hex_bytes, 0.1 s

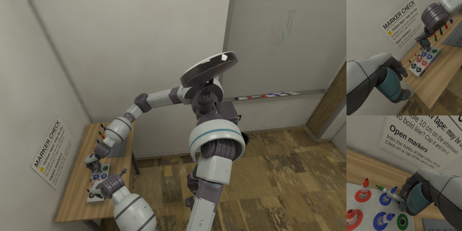R -618 1182 716, 0 100 0, -97 0 24, 22, tips 21 37 153, 34 79 154, 9 80 154. L -417 1011 439, 0 100 0, 96 0 -29, 40, tips 21 -28 153, 34 -88 154, 9 -88 154. Base. Camera 2056, -3 69 72, 100 5 0

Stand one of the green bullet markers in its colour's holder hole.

7FB7FE829800800800CFB800800800800800800800800800800800800800800800AA1800800800800800800800800800800800800
